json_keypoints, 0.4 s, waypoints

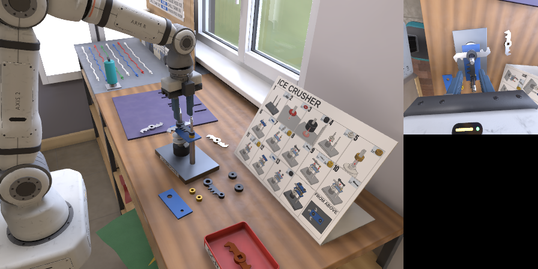R 501 97 188, 1 0 -100, 97 25 1, 35. Camera 266 -694 643, 29 79 -54, 94 -35 0
{"arm": {"points": [499.3, 96.8, 308.4, 474.0, 90.1, 188.1, 527.4, 103.8, 188.7]}}

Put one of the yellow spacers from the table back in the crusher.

{"arm": {"points": [495.0, 54.8, 343.8, 470.8, 48.4, 223.5, 522.0, 61.5, 224.2]}}
